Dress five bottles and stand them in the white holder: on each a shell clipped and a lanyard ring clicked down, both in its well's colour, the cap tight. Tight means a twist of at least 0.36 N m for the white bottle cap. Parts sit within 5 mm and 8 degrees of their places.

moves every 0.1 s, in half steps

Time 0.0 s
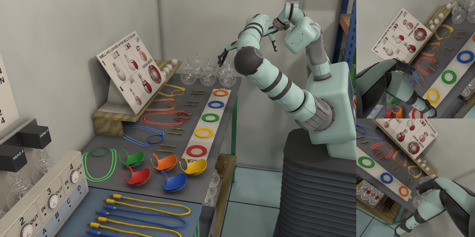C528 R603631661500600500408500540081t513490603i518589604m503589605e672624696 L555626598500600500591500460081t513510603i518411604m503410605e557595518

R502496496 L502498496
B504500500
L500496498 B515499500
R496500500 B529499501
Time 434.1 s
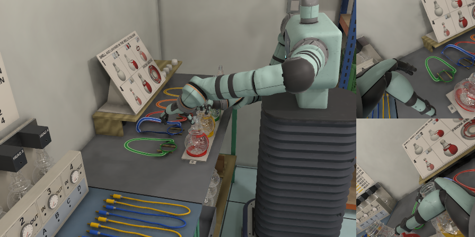C528 R516665574442508419419498558023t513491604i517529561m505526561e610674649 L498647518516590540596495473081t512509604i520413605m506412605e576586462

R502510502
R502508502
R502504502
hold
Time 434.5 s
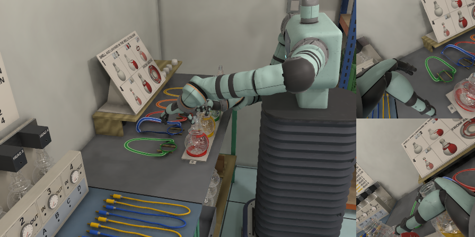C528 R516667574442508419419498558023t513491604i517529561m505526561e610674649 L498647518516590540596495473081t512509604i520413605m506412605e576586462

L502496500
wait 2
R502500502i500501498m500501497
R502498502i500500499m500500499
Ri500501500m500501500
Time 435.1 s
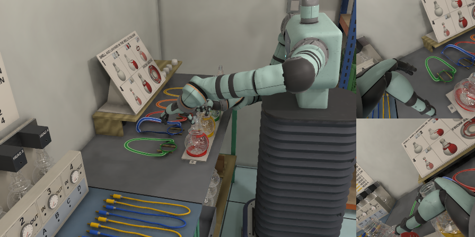C528 R516667574442509419419498558023t513491604i517529561m505525561e610674649 L498647518516590540596495473081t512509604i520413605m506412605e576586462

R502496502t500498499i500501500m500501500
Ri500501500m500502500
Rt500497499i500501500m500502500
Ri501506518m499510518
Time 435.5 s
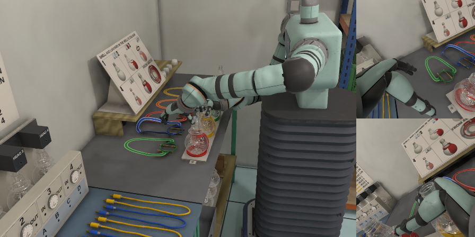C528 R516666574442509419419498558025t513490603i517529563m505526563e610674649 L498647518516590540596495473081t512509604i520413605m506412605e576586462

Rt500499500i502530540m499537537
Ri503558539m500563536
Ri502549525m501553524
Rt500501500i502531504m501528506
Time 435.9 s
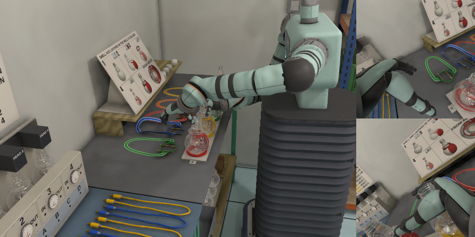C528 R516667574442508419419498558077t513488603i519577607m505578604e610674649 L498647518516590540596495473081t512509604i520413605m506412605e576586462

Ri500509498m501508501
Ri500504499
R506494504i500503499m500503500
R507492508m500502500
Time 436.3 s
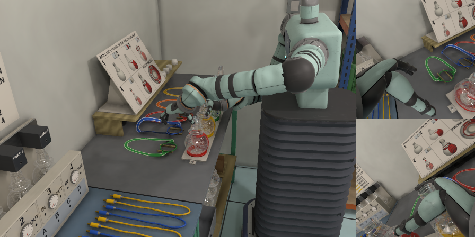C528 R516666575442508419419498558081t513489603i520586605m505586605e611674649 L498647518516590540596495473081t512509604i520413605m506412605e577586462

R509490513
R511484515e499498516
R511472513t500501501e495498518
R511462513t500502501e495498516
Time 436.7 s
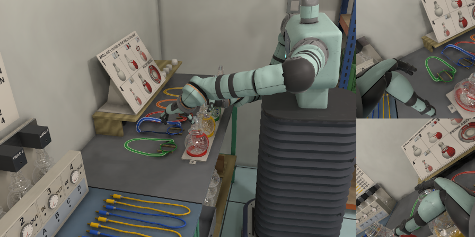C528 R518663577442508419419498558081t513489603i520587605m505588605e611674653 L498647518516590540596495473081t512509604i520413605m506412605e576586462

R511454513e493498514
R511444513e489496511
R507432510502500500500e480492505
R505424512506502498500e470488504
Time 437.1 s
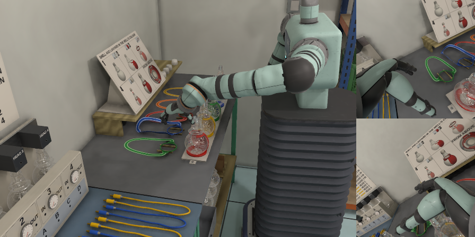C528 R520653580442509419419498558081t513491604i520587605m505588605e608673655 L498647518516590540596495473081t512509604i520413605m506412605e577586462

R511432543518500493500e470484532
R519448579531498490500e476480569
R521470608533494486500e486470599
R520490624531492482500e498456622
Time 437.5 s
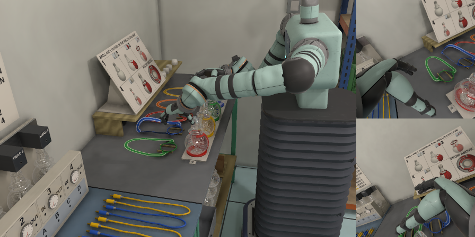C528 R523641595445529422417494556081t513491604i520587605m505588605e603668669 L498647518516590540596495473081t512509604i520413605m506412605e576586462

R516502627529488482500e508436635
R510508627529488482500e519418639
R506512627527488482500e530400634
R506514625525486482500e540384625
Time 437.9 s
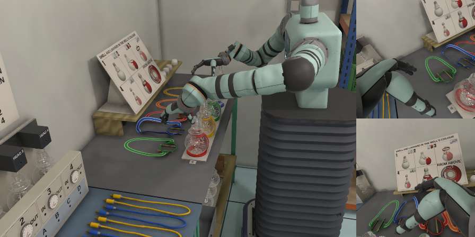C528 R526644623458553426412494547081t513491604i520587605m505588605e608651699 L498647518516590540596495473081t512509604i520413605m506412605e577586462

R506514627525486482500e547372607
R506512627525486482500
R510508625525486484500
R512504623523488483500
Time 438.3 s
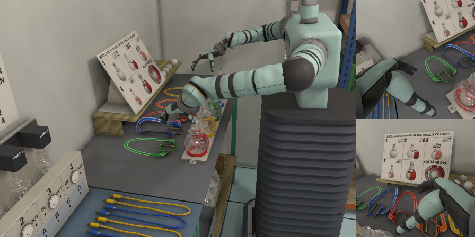C528 R528648651474571434407498535081t513491604i520587605m505588605e619622718 L498647518516590540596495473081t512509604i520413605m506412605e577586462

R515500617523488485500
R517498607521490487500
R518496595519492487500
R521494583519492489500
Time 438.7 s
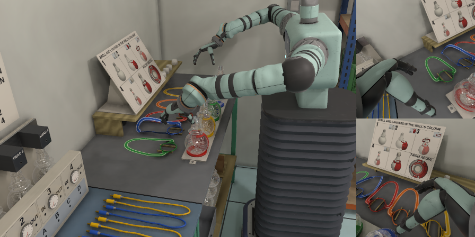C528 R531649673485581444404502529081t513491604i520587605m505588605e627599722 L498647518516590540596495473081t512509604i520413605m506412605e577586462

R522490571516494493500
R520490559514496493500
R517492545514498493500
R516492533514502497500
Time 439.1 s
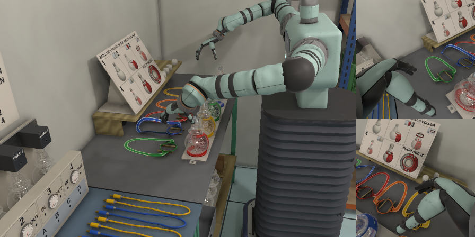C528 R535647690493589454403505526081t513491604i520587605m505588605e631590721 L498647518516590540596495473081t512509604i520413605m506412605e577586462

R509494517508502499500
R504496504
hold
hold
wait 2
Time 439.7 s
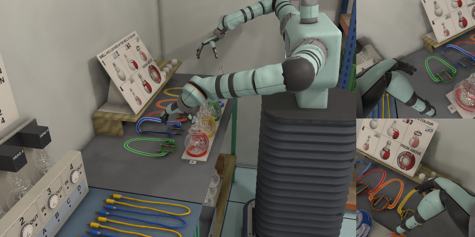C528 R536647692493590458404505527081t513491604i520587605m505588605e632588721 L498647518516590540596495473081t512509604i520413605m506412605e577586462

R504498498
hold
R502498498
hold
hold
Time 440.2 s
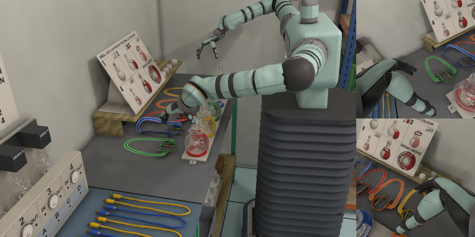C528 R536647692493590458404505527081t513491604i520587605m505588605e632588721 L498647518516590540596495473081t512509604i520413605m506412605e577586462

R502496500 L502496500
R502486500e500496500 L502486500e500494500
R504468500e504486500 L504470500e504488498
R504454500502500502500e506476500 L504454498500500502500e506486496
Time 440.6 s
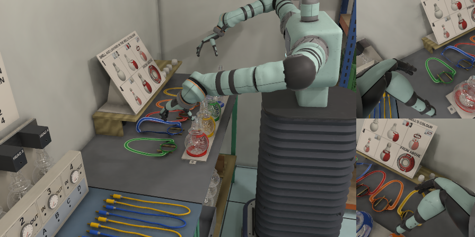C528 R536644692493590458404505527081t513491604i520587605m505588605e633586721 L498644518516590540596495473081t512509604i520413605m506412605e577585461

R504454498e504476500 L504454498e504484496
R504462498500500500500e500480502 L502462500e500484498
R502462500e500480502 L500462500e498482500
R500458500e500476502 L500460500e500478500
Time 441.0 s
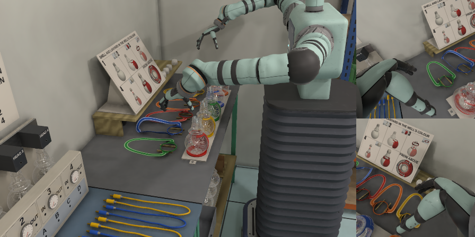C528 R537633692492591458404504527081t513491604i520587605m505588605e633580721 L498633518515591540596496473081t512509604i520413605m506412605e578580461

R500460502e500474500 L502462500e500478498
R502468500e498476500 L502468500e498484500
R502484500e496486502 L502482500e498498500
R502496500e496498500 L502494500e500506502
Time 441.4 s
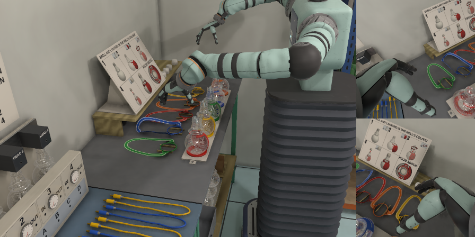C528 R536628692492591458404504527081t513491604i520587605m505588605e633575721 L498628518515591540596496473081t512509604i520413605m506412605e579577461

Le498504500
L502502500500500498500
R500492500500500500500
hold
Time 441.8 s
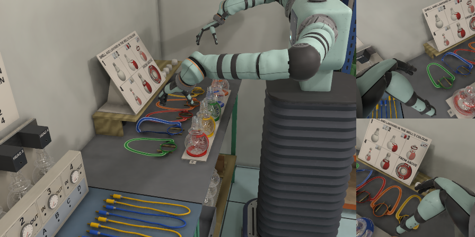C528 R536628692493591458404504527081t513491604i520587605m505588605e633576721 L498629518516590540596495473081t512509604i520413605m506412605e578578461

R500510504 L499504518500500504500
R493532510500502502500 L493520550498504508500
R485548513500504502500 L489536577
R479558517 L484548593500502504500
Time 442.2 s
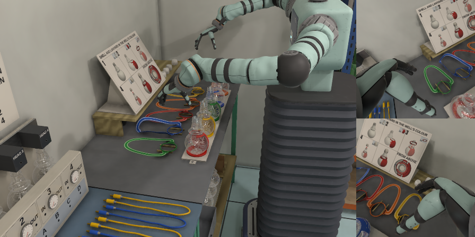C528 R534637694491590458404504528081t513491604i520587605m505588605e631581721 L496635530514591538596498471081t512509604i520413605m506412605e573583463

R477566519502502502500 L483554605500502504500
R477572519502504502500 L485556611
R477574519502504502500 L489558614
R479576517504504502500 L493558616498498502500
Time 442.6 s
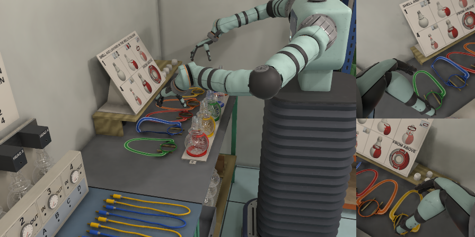C528 R528654698490591459405503530081t513491604i520587605m505588605e626594720 L492649555513592538595498470081t512509604i520413605m506412605e560597475

R483576517504504502500 L495558616498496504500
R485572515504504502500 L495558616498496504500
R489566511 L497560612496494502500
R496560508502504502500 L501560604494494502500
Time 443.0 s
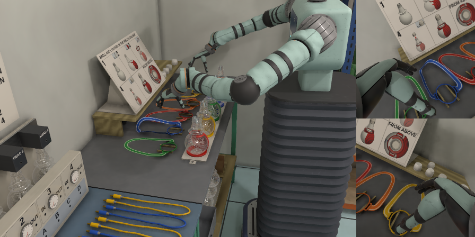C528 R524670702488591460405502532081t513491604i520587605m505588605e622606716 L491663581512593536596498473081t512509604i520413605m506412605e551610495

R500556504 L505562586490492503500
R502550500 L506566563488490505500
R502544498 L506568536492492505500
R502538498 L503568512
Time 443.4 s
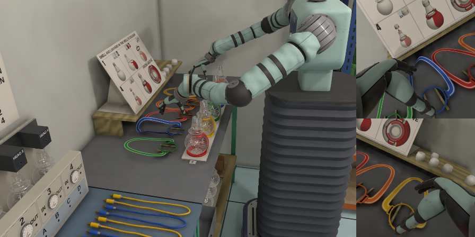C528 R524682702488591461406501533081t513491604i520587605m505588605e620614713 L491678593508595530598499478081t512509604i520413605m506412605e549620512

R500532496502500500500 L502562498
R500526496 L502550496
R502516498 L502532496
R502506498
